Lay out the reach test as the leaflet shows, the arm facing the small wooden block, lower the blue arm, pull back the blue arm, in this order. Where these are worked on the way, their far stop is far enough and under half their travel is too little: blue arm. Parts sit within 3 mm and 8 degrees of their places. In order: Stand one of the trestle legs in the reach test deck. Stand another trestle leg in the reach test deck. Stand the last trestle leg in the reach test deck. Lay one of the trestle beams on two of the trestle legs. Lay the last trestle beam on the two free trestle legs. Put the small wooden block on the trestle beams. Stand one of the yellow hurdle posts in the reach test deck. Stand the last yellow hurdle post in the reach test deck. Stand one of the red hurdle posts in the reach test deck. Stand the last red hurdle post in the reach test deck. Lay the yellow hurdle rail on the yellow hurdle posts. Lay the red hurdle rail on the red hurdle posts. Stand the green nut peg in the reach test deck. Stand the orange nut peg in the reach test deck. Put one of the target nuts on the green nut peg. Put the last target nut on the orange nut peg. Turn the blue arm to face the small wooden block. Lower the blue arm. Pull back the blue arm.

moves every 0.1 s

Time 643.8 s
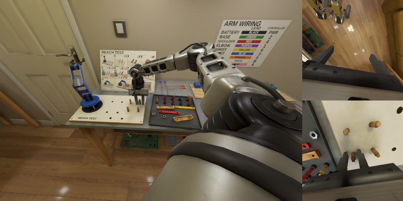C539 R481606375500600500400500505032e544526350 L408528204500600500434500425110e420499138 E452540

hold
R499493500
R499482500
R500473500500504500500
R501470499500511500500
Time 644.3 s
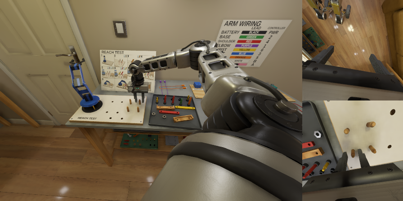C539 R480601375500600500400500506032e545524350 L408528204500600500434500425110e420499138 E452540

R507470496500516499500
R516470493500518499500
R526475489500518500504
R533483485500518500500
R535492483500518500500
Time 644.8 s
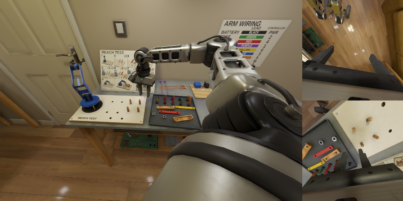C539 R491585370500600501408500539036e558522346 L408528204500600500434500425110e420499138 E452540

R534497483500518500500
R534502484499518500500
R534507485499518500500
R535510485500518499503
R536510483500518499500
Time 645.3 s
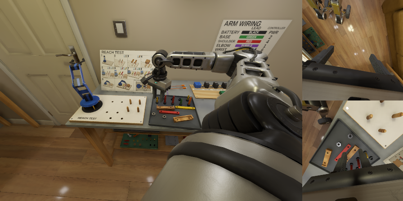C539 R508586363500600500425500566036e578529336 L408528204500600500434500425110e420499138 E452540

R536510482500518500500
R534512483500518500500e530521470
R533513483499518500500
R533514482499518500500
R533515483500518499500
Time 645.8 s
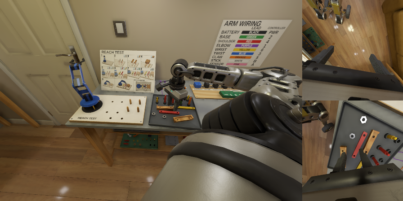C539 R529593352500600500455500589039e594539320 L408528204500600500434500425110e420499138 E452540

R531514485500518499500e520515465
R526513488500516500500
R519512492500513500500
R512511496500509500500
R505509498
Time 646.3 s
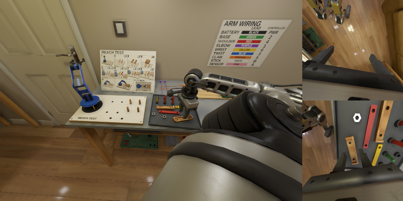C539 R541600347500600501480499598039e601544305 L408528204500600500434500425110e420499138 E452540

R501505499
R500502500
hold
hold
hold
R503504500
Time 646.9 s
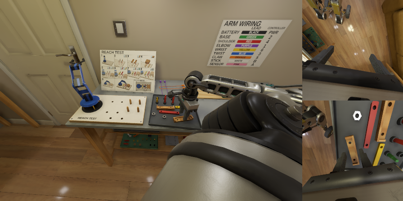C539 R542602346500600501481499598039e601544305 L408528204500600500434500425110e420499138 E452540

R506509501500501500500
R506513501e500503497
R504515500e500502498
R501512500e499502500
R501508501
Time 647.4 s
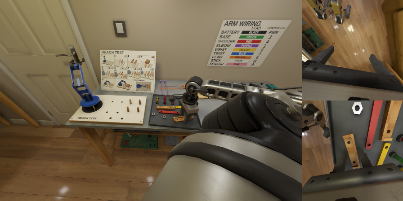C539 R544608347500600500482500598039e601545304 L408528204500600500434500425110e420499138 E452540

R500504501
hold
hold
R500500500500500500461
hold
R499500500
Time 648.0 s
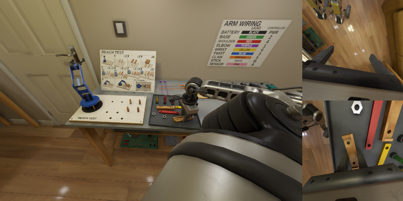C539 R544609347500600500482500598025e601545304 L408528204500600500434500425110e420499138 E452540

hold
hold
hold
R500493499
R498486500500499500500
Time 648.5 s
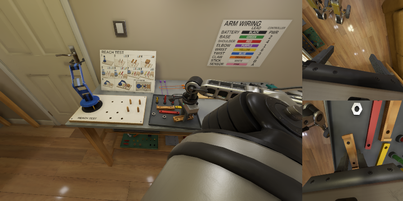C539 R544608347500600501482499598025e601545304 L408528204500600500434500425110e420499138 E452540

R488483503500492500500
R476485507500485499500
R466487509499482499500e483491537
R461489510499482500500
R460489510500482500500
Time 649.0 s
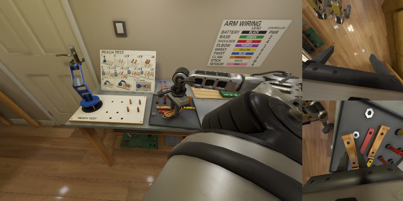C539 R528599351501600500454501589025e594540319 L408528204500600500434500425110e420499138 E452540

R459490511500482501500
R460490512500482501500
R462491513500482500500
R463492514500482500500
R461494513500482501500
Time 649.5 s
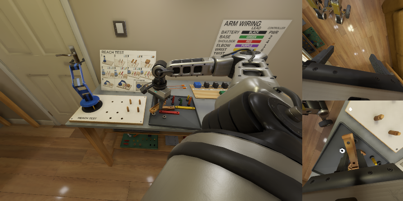C539 R508595357501600500429501571025e576529337 L408528204500600500434500425110e420499138 E452540

R460493511500482501500
R460491509500482500500
R460491510500482500500
R461493511501482501500
R462495511500482501500
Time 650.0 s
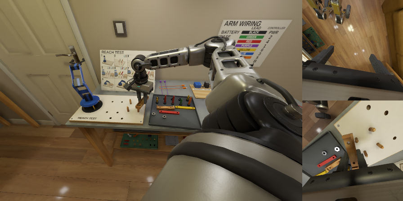C539 R484591363501600500408500539025e555522347 L408528204500600500434500425110e420499138 E452540

R461496510500482500500
R462497509500482500500
R465498509501482501500
R472501508501485501500
R480503505500489500500
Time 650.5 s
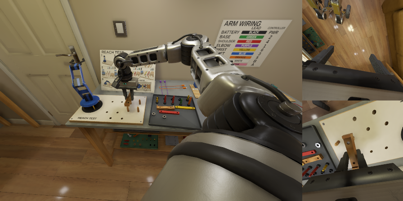C539 R466590368500600500400500509025e536520350 L408528204500600500434500425110e420499138 E452540

R489507502500494500500
R496509501e494500500
R499508501
R499505500
R500505500
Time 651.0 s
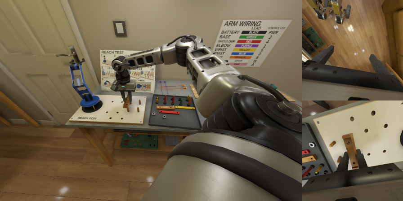C539 R464594368500600500400500505025e531521350 L408528204500600500434500425110e420499138 E452540

R501503500
hold
hold
R500500500
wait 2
R500502501500499500500
R500503502
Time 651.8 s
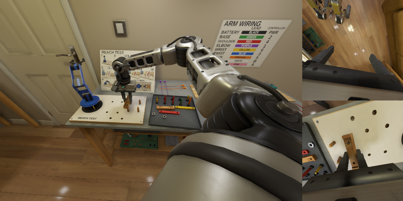C539 R464595368500600500400500505025e531521350 L408528204500600500434500425110e420499138 E452540

R499502501
R499502500
R500504500
R501506501
R501508501
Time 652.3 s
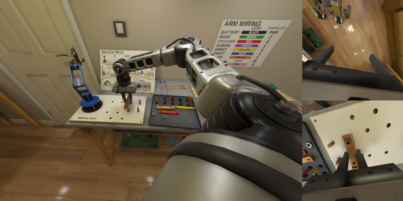C539 R464597369500600500400500504025e531522350 L408528204500600500434500425110e420499138 E452540

R500508500
R500505500
hold
hold
R500503500500500500521
hold
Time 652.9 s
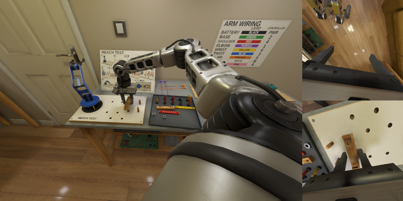C539 R464599369500600500400500505037e531523350 L408528204500600500434500425110e420499138 E452540

hold
hold
R500498500
R500488500
R500477500500501500500
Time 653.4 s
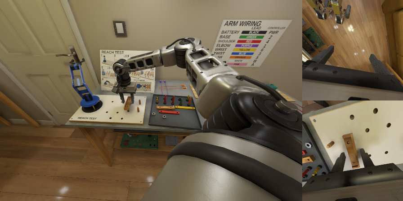C539 R464596369500600500400500505046e531523350 L408528204500600500434500425110e420499138 E452540

R504474500500508500500
R510479500500516500500
R519487501500519500500
R529494502500519500503
R533500501500519500500
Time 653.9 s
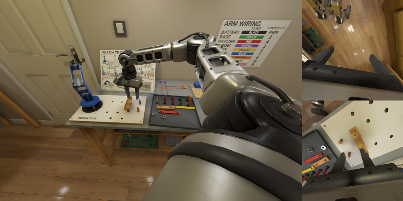C539 R474588369500600501406500534049e540519350 L408528204500600500434500425110e420499138 E452540

R533502500500519500495
R532501498499519499500
R532500497499519499497
R532501499500519500500
R532502500500519500497
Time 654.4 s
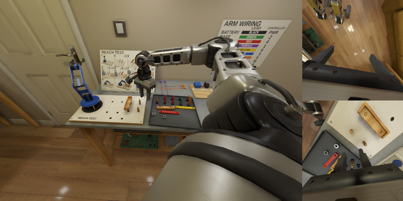C539 R492588369500600500425500566035e558522346 L408528204500600500434500425110e420499138 E452540

R532502500500519500500
R532503501500519500497
R532504501500519500500
R533504500500519499500
R533504499500519499500
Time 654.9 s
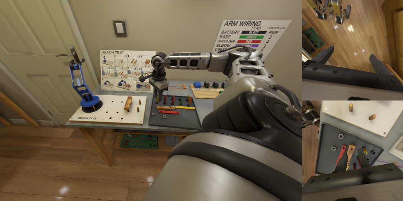C539 R510590369500600500453500588032e573527339 L408528204500600500434500425110e420499138 E452540

R532505499500519500500
R532506499500519500500
R532508500500519500500
R527512500500519500500e516512484
R519516500500519500500e510510489
